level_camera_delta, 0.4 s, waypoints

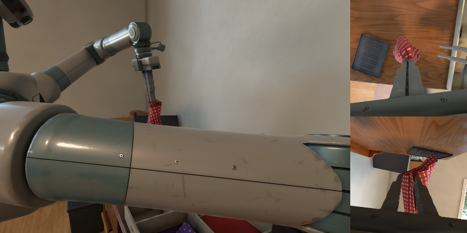R -4 273 745, -36 28 89, -93 0 -37, 26. L -96 80 842, 15 98 13, 66 0 -75, 2. Base. Camera 423, 0 18 98, 100 -2 0

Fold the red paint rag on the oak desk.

R485501518501504501500 L500500500500500500498 B500500500
